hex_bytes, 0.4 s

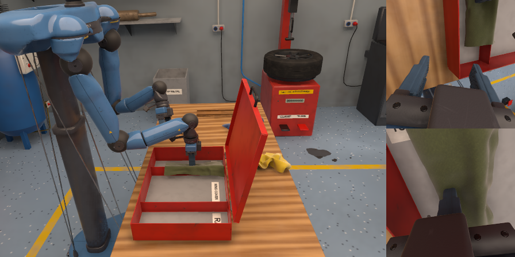R -37 791 1183, 0 100 1, -3 1 -100, 0. L -161 688 1324, 13 90 -42, -27 -38 -89, 70. Base. Camera 834, -2 45 89, 100 4 0

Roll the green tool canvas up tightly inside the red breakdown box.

8047817F7800800800FFF80080080080080080040C800800800
